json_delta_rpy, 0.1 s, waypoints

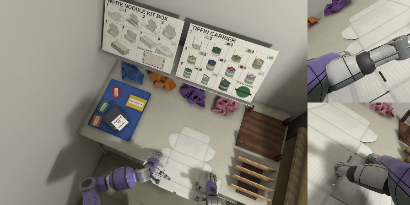R 495 -155 807, -18 8 -98, 98 13 -17, 71, tips 76 62 94, 27 143 97, 5 154 102, -18 145 97. L 453 154 809, -15 -13 -98, -98 -13 17, 96, tips 123 -4 33, 27 -143 97, 6 -152 103, -18 -145 97. Base. Camera 276 47 2332, 33 20 -92, 50 -86 -1

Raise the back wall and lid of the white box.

{"right": {"position": {"x": -2.0, "y": 3.5, "z": 2.0}, "rotation": {"roll": 0.0, "pitch": 0.4, "yaw": -0.2}, "grip": 0.71, "thumb": {"thumb_x": -0.1, "thumb_y": 0.1, "thumb_z": 0.0}, "index": {"index_x": 0.0, "index_y": 0.1, "index_z": -0.1}, "middle": {"middle_x": 4.8, "middle_y": -7.5, "middle_z": 8.9}, "ring": {"ring_x": 0.1, "ring_y": 0.0, "ring_z": 0.1}}, "left": {"position": {"x": 0.3, "y": 1.4, "z": 2.0}, "rotation": {"roll": 0.0, "pitch": 0.2, "yaw": 0.0}, "thumb": {"thumb_x": -0.6, "thumb_y": 3.0, "thumb_z": -1.2}, "index": {"index_x": 0.1, "index_y": 0.0, "index_z": 0.1}, "middle": {"middle_x": -11.0, "middle_y": 0.0, "middle_z": 0.0}, "ring": {"ring_x": 0.0, "ring_y": -0.2, "ring_z": -0.3}}, "base": {"forward": -0.5, "left": 0.3, "turn_left": 0.0}}
